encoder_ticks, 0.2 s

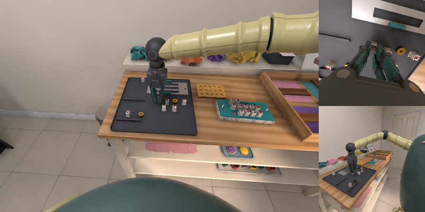R joints 113 6 74 103 111 73 77, 582 225 889, 0 0 -100, 23 -97 0, 15. Torso joints 505. Camera 125 30 1353, 63 26 -73, 37 -93 0
3335,2114,2893,3216,3306,2879,2929,15,505

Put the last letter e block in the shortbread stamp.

3362,2138,2910,3222,3335,2901,2934,9,505
